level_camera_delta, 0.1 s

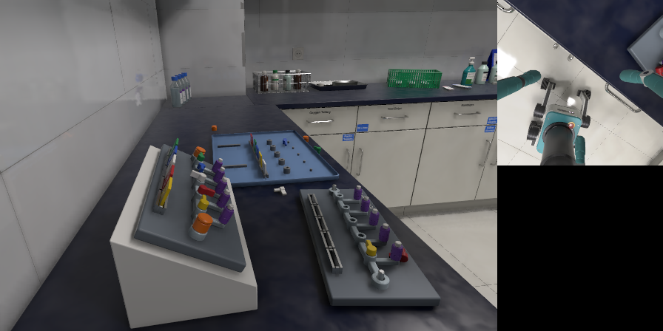R 364 233 269, -14 99 6, -27 -9 96, 120, tips 0 -66 200, 57 34 200, -58 34 200. Base. Camera 326, -1 38 92, 100 2 0

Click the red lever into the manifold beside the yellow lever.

R474504521495555523481t500511500i490494500m509495500
